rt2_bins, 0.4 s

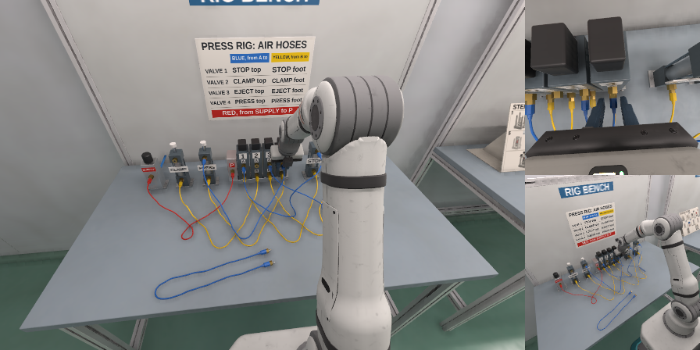R 676 -8 908, 42 0 -91, 0 -100 0, 28. Base. Head -6 40. Camera 9 141 1431, 76 -8 -64, -10 -99 0

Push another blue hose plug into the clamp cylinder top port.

0 123 128 139 128 128 128 190 128 128 128 128 128
